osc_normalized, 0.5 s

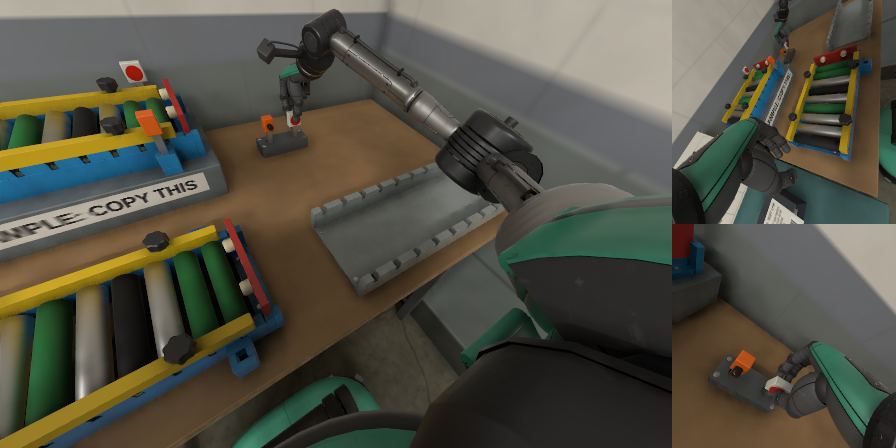R 704 -293 940, 4 0 -100, 100 0 4, 12, tips 15 31 124, 23 58 125, 6 59 125, -10 41 57, -21 41 52. L 317 388 1065, 0 0 -100, -71 71 0, 24, tips 15 -27 124, 21 -66 125, 4 -66 125, -13 -67 122, -28 -69 110. Base. Head -32 42. Camera 145 -44 1246, 50 -39 -77, -52 -85 9

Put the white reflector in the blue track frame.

[0.001, -0.005, 0.048, 0.000, 0.000, 0.000, 1.00, 0.000, 0.000, 0.000, 0.000, 0.000, 0.000, 0.000, 0.000, 0.000, -0.004, 0.015, -0.006, 0.000, 0.000, 0.000, 0.000, 0.000, 0.000, 0.000, 0.000, 0.000, 0.50, 0.000, 0.000, 0.000, 0.000, 0.000, 0.000, 0.000, 0.000, 0.000, 0.000, 0.000, 0.000, 0.000, 0.000, 0.000, 0.000, 0.000, 0.000, 0.000, 0.000]
